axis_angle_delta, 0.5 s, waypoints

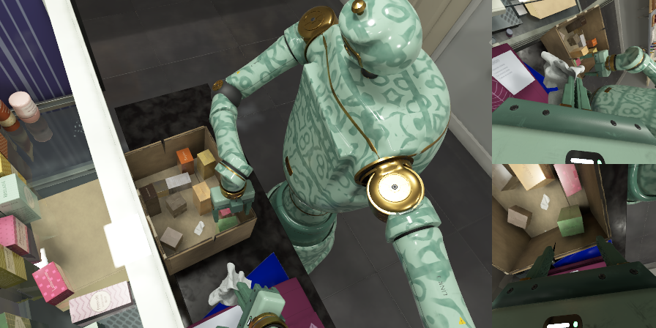R 339 97 215, -2 17 -99, -100 -8 0, 81. L 381 339 409, 12 -69 -71, -46 -67 58, 3. Base. Camera 487 458 1171, -20 -47 -86, -97 21 11

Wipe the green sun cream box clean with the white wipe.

right position: 0.4 -0.1 -8.5; rotation: -0.03 0.04 -1.00 0.5
left position: 0.0 0.0 0.0; gripper: 0.5
base: 0.0 0.0 0.0
